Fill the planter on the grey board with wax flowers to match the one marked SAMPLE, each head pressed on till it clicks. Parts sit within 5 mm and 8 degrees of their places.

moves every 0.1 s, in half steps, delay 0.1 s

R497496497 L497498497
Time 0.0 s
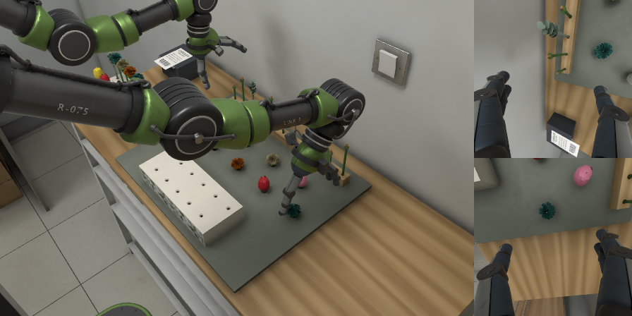C545 R527697415500600500581500558126t500425646i512574647m488574647e471611383 L476684529539588528428548449126t500575645i512426647m488426647e396621471

R502498501504500495500 L491494498504508495500
R510500506509500487500 L483486496508522488500
R521502513515500476500 L468476494513542482500
R527496518520500464500 L456464494519562477500
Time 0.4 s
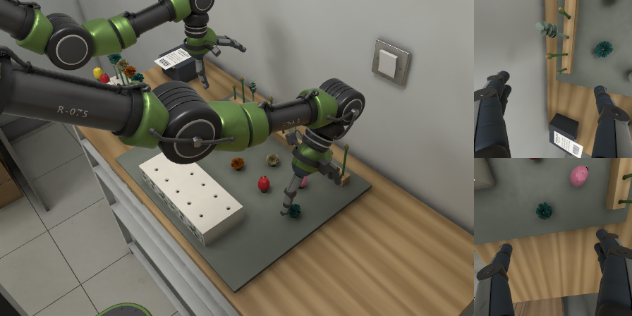C545 R529698416505600504581494558126t500425646i512574647m488574647e469615381 L475682528546585526426553458126t500575645i512426647m488426647e392625469

R525486516525500458500 L444454492523576480500
R517470511526498454500 L440450491524586484500
R505454504529498454500 L440448491526588491500
R490436494530500452500 L442448490528590498500
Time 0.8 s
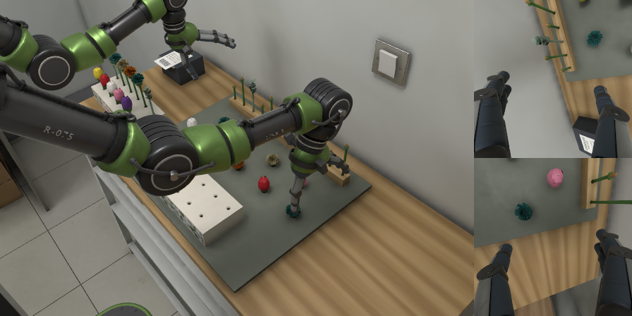C545 R533694419528594517576467556126t500425646i512574647m488574647e457627374 L466675527563577512422563499126t500575645i512426647m488426647e380634465

R476422485529500454500 L444448492530590502500
R464412477526500457500 L445448490530590508500
R455408472522500461500 L445448490532588512500
R449408470520500464500 L448448490532588514500
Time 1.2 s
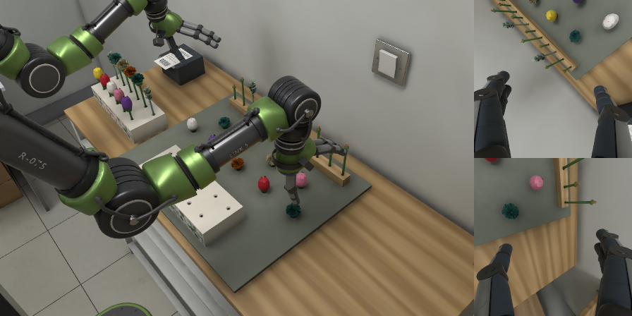C545 R529681416550581531565442549126t500425646i512574647m488574647e439639363 L458666525562578493433557547126t500575645i512426647m488426647e374636463

R448410469519500469500 L448450490534586519500
R446412467518500470500 L450452491533584523500
R446412467516500475500 L451452490535584524500
R445414466515500476500 L454450489535584527500
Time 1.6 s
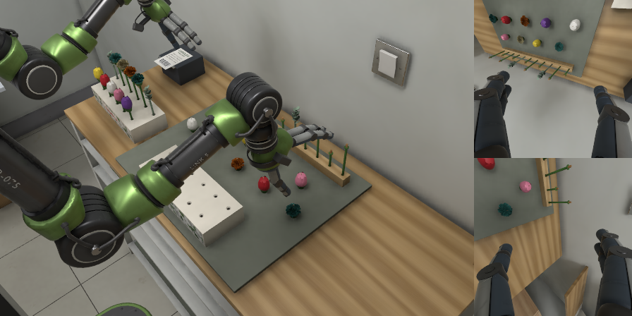C545 R521666412562568538554427542126t500425646i512574647m488574647e426644355 L450659524547587482459539582126t500575645i512426647m488426647e374637463

R443414465515500476500 L455452488536582531500
R443416465514500478500 L454452489537580534500
R442416463514500478500 L455452488538580535500
R442416463513500479500 L455454488537578537500
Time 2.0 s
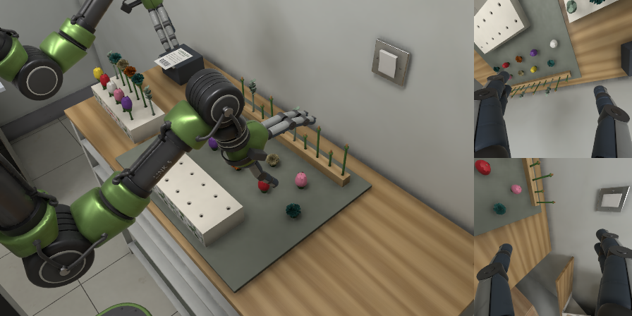C545 R512653406570557543544418536126t500425646i512574647m488574647e415646349 L442651522523596485496516599126t500575645i512426647m488426647e374637462

R446424467511500481500 L459458489534572534500
R455436472510500485500 L464464490529560530500
R467454480506500490500 L475474492520542523500
L485486495512524513500
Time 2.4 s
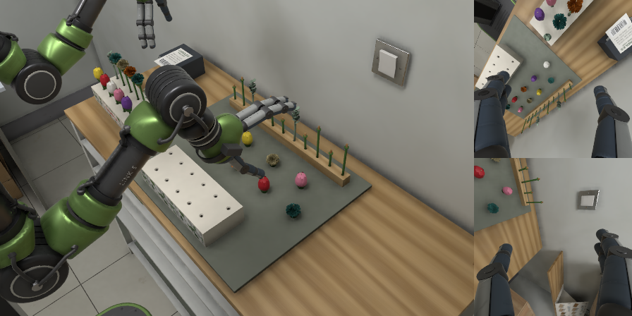C545 R505641402575548546537412531126t500425646i512574647m488574647e407646344 L436645521502600498529502596126t500575645i512426647m488426647e374638459

L494494498
hold
hold
hold
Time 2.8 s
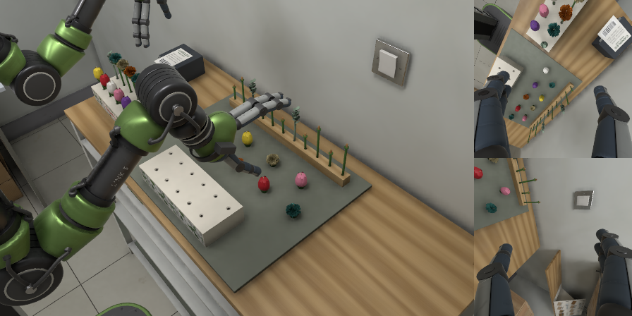C545 R504640401575547546536412531126t500425646i512574647m488574647e407646343 L435645521500600500534500594126t500575645i512426647m488426647e374638459

hold
hold
R495498496 L495498496
L495498496
hold
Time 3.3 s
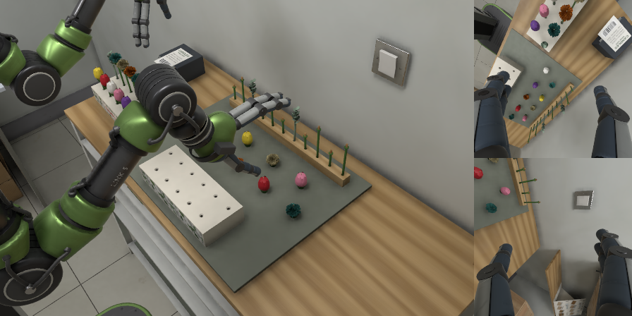C545 R504640401575547546536412531126t500425646i512574647m488574647e406646343 L435645520500600500534500594126t500575645i512426647m488426647e374638459

hold
hold
B500499500
B501493501
B502483502
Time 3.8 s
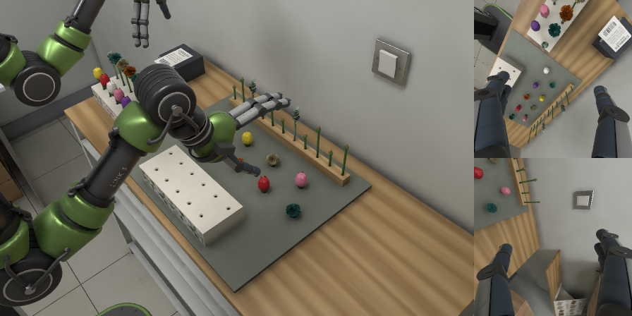C545 R504640401575547546536412531126t500425646i512574647m488574647e407646343 L435645520500600500534500594126t500575645i512426647m488426647e375638458

B503471504
B505460505
B506451505
B507444506
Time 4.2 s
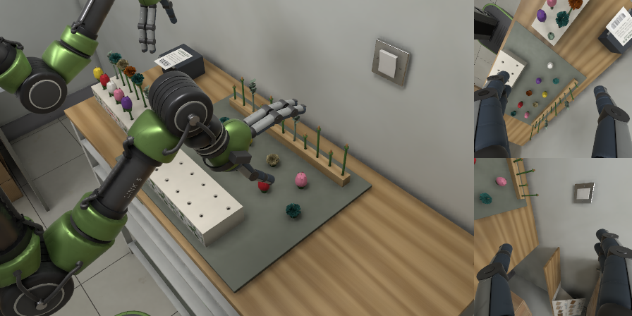C545 R514640391575547547535412532126t500425646i512574647m488574647e418646332 L444645509500600500532500595126t500575645i512426647m488426647e384638446

B507439507
B507437508
B507438507
B507441507
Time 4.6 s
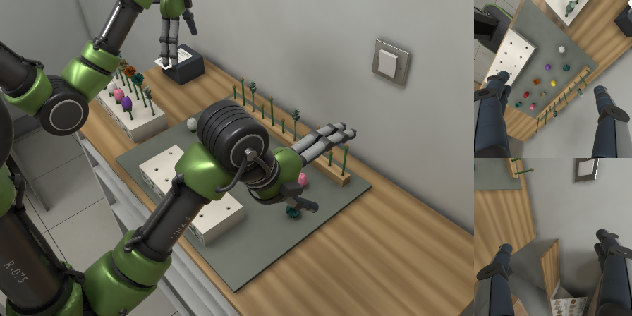C545 R533640374574547549535412532126t500425646i512574647m488574647e437646313 L459645491500600500530500595126t500575645i512426647m488426647e400638427

B507446506
R496498502 B506453506
B504461504
B503472503
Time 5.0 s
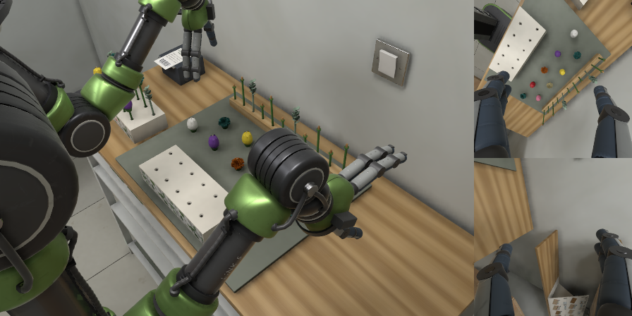C545 R547640361573547550534412533126t500425646i512574647m488574647e452646299 L472645477499600500529500596126t500575645i512426647m488426647e414638413

B502484502
hold
hold
hold
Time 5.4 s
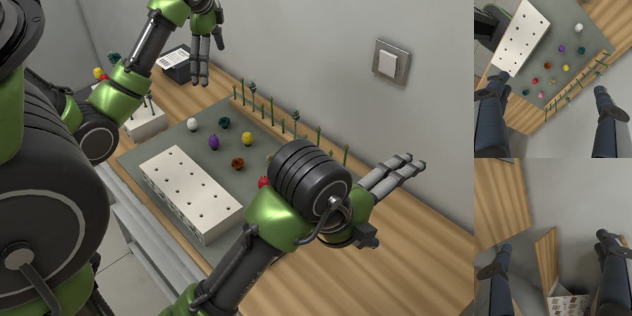C545 R549640360573547550534412533126t500425646i512574647m488574647e455646296 L474645475500600500528500596126t500575645i512426647m488426647e416638410

L499498499
hold
hold
hold
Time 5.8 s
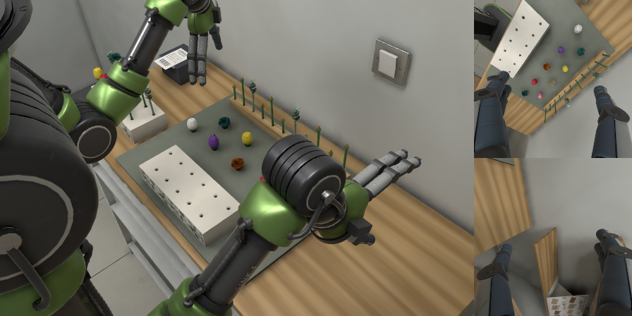C545 R549640360573547550534412533126t500425646i512574647m488574647e455646297 L474645475500600500528500596126t500575645i512426647m488426647e416638410

hold
hold
hold
hold
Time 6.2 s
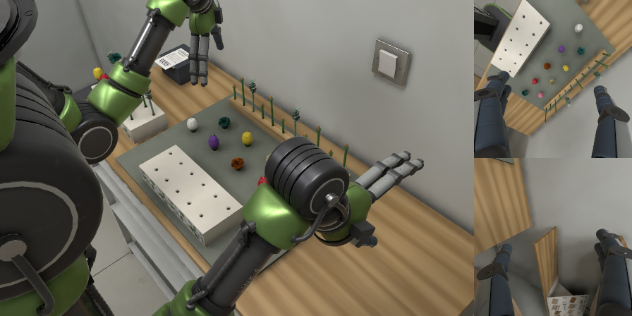C545 R549640360573547550534412533126t500425646i512574647m488574647e455646297 L474645475500600500528500596126t500575645i512426647m488426647e416638410

hold
hold
hold
R499504499 L499504499
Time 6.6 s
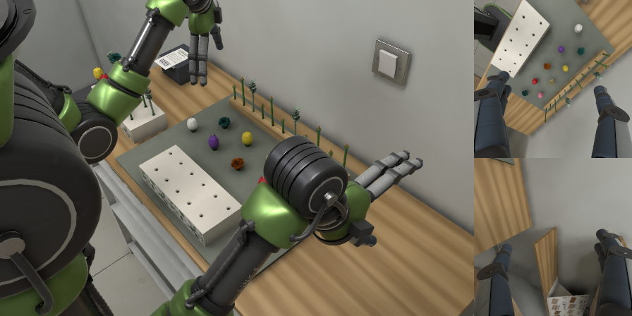C545 R549640360573547550534412533126t500425646i512574647m488574647e455646297 L474645475500600500528500596126t500575645i512426647m488426647e416638410

R499516499e501518501 L499516499e501518501
R499534499e501536501 L499534499e501534501
R497550497e500550500 L497550497e500550500
R499564499e497554497 L499564499e497556497
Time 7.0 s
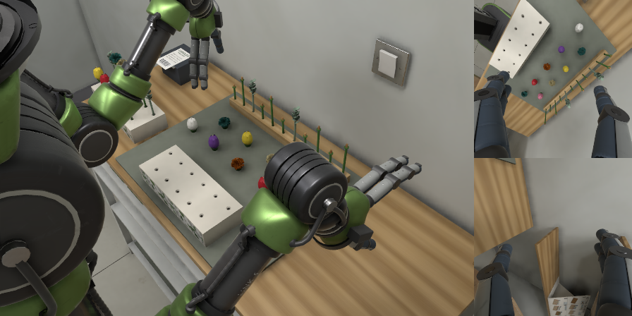C545 R549645360573547550534412533126t500425646i512574647m488574647e455650296 L474649475500600500528500596126t500575645i512426647m488426647e416642410

R499564499e497556497 L499562499e497556497
R499560499e499556499 L499560499e499556499
R499556499e500556500 L499556499e500556500
R499554499e501556501 L497554497e500556500
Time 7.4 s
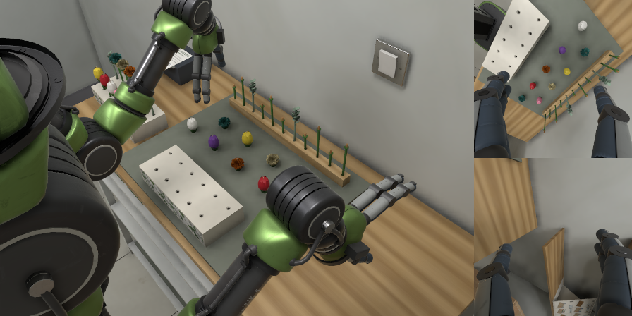C545 R549655360573547550534412533126t500425646i512574647m488574647e454659296 L474659475500600500528500596126t500575645i512426647m488426647e416651409

R499552499e503556503 L499552499e501556501
R499552499e503556503 L499552499e501554501
R499552499e501556501 L499552499e501554501
R499552499e501556501 L499552499e501554501
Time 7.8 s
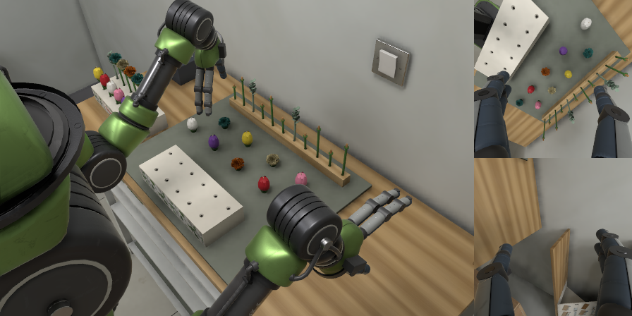C545 R549664360573547550534412533126t500425646i512574647m488574647e454668296 L474668475500600500528500596126t500575645i512426647m488426647e416660409

R499548499e504556504 L499548499e503554503
R497538497e509552505 L499538499e506548506
Re509536505
hold
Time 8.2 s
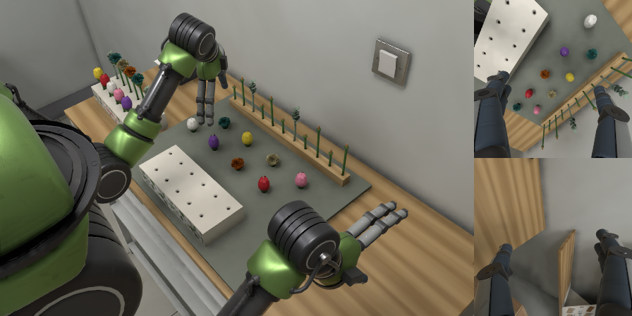C545 R549670360573547550534412533126t500425646i512574647m488574647e455676296 L474675475500600500528500596126t500575645i512426647m488426647e416668410

R499502499
hold
hold
L504514504t500491500i500509500m500509500
L514532511t500488500i500512500m500512500
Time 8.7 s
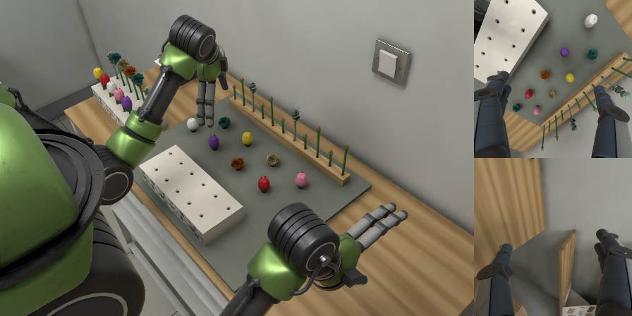C545 R549671360573547550534412533126t500425646i512574647m488574647e455677297 L474676475500600500528500596126t500573646i512428647m488428647e416669410

L529558522t500489500i500511500m500511500
L540580533t500489499i500511499m500511499
L549596538t500489500i500511500m500511500
L553604543501498499500t500489500i500511500m500511500
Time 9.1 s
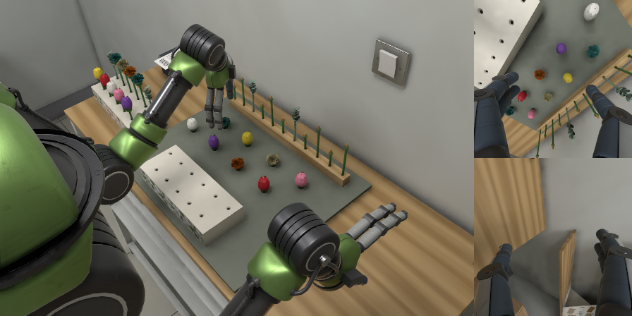C545 R549671360573547550534412533126t500425646i512574647m488574647e455677297 L480687480499600499528501596097t500558646i512444647m488444647e417668411

L553606543t500488500i500512500m500512500
L550600540t500489500i500512500m500512500
L542584532t500489500i500512500m500512500
L532562525t500488500i500512500m500512500
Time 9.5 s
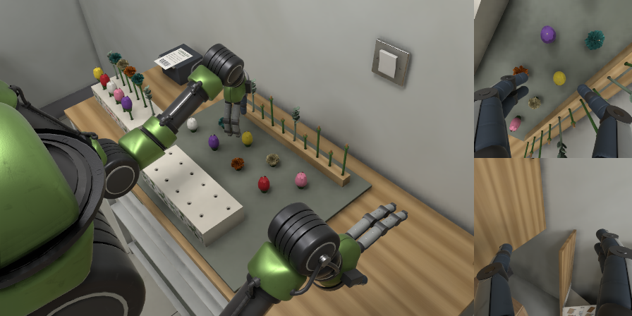C545 R549671360573547550534412533126t500425646i512574647m488574647e455677297 L488703486499600499528501596070t500545646i512457647m488457647e421666413

L519536515t500488500i500512500m500512500
Lt500499500i500501500m500501500
Lt500491498i500507499m500507499
Lt500496500i500504500m500504500
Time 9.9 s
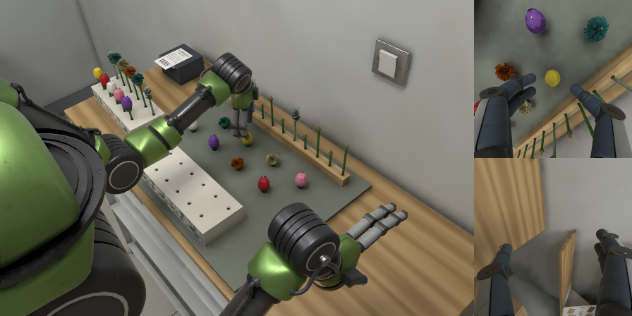C545 R549671360573547550534412533126t500425646i512574647m488574647e455677297 L491708488500600500528500596054t500536645i512465647m488465647e422665414

Lt500491498i500507499m500507499
Lt500481495i500516497m500516497
Lt500496500i500504500m500504500
Lt500504502i500497501m500497501
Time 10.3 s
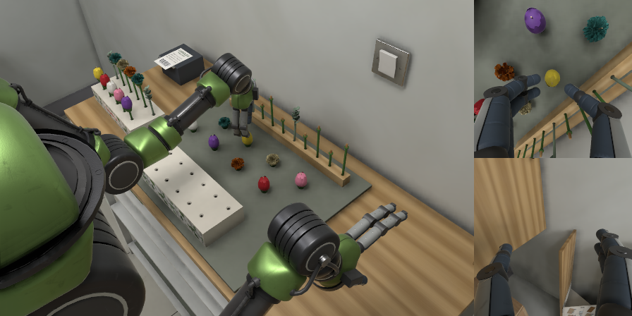C545 R549671360573547550534412533126t500425646i512574647m488574647e455677297 L491708488500600500528500596026t500521642i512478645m488478645e422665414

Lt500510503
Li500495501
Lm500498500
hold
hold
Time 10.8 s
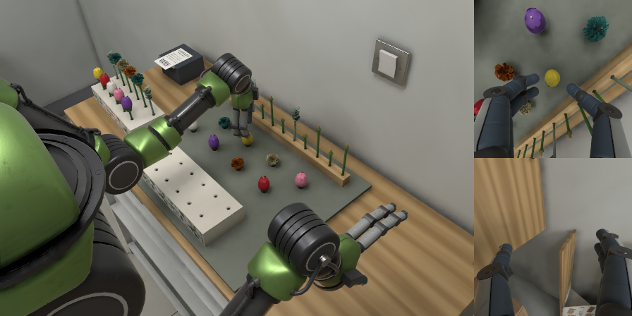C545 R549671360573547550534412533126t500425646i512574647m488574647e455677297 L491708488500600500528500596043t500530645i512470647m488470646e422665414

hold
L500512500
L501528501
L500540500
L500544500
L499540499
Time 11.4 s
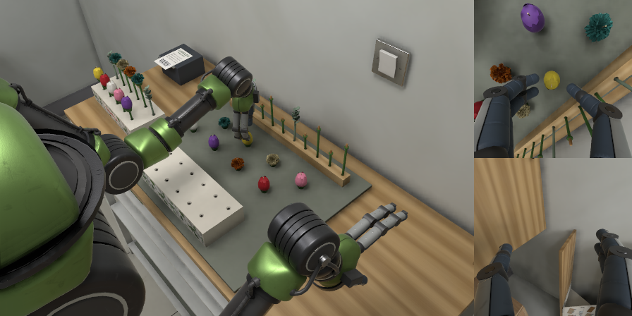C545 R549671360573547550534412533126t500425646i512574647m488574647e455677297 L491712489500600500528500596043t500530645i512470647m488470646e422665414

L499532499t500496500i500505500m500504500
L499522499t500495500m500505500
L499514499i500505500
Lt500495500i500505500m500505500
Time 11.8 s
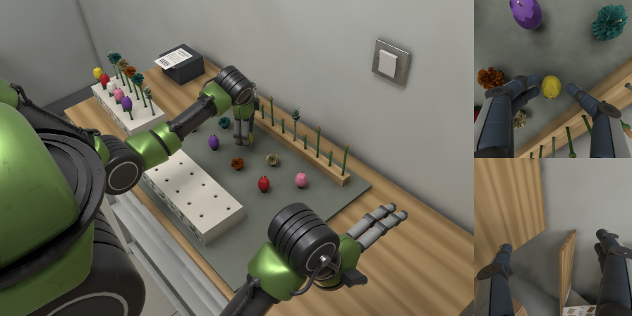C545 R549671360573547550534412533126t500425646i512574647m488574647e455677297 L491718489500600500528500596036t500527645i512474647m488474646e422665414

Lt500495500i500505500m500505500
Lt500495500i500505500m500505500
Lt500495500i500505500m500505500
Lt500501500i500502500m500500501
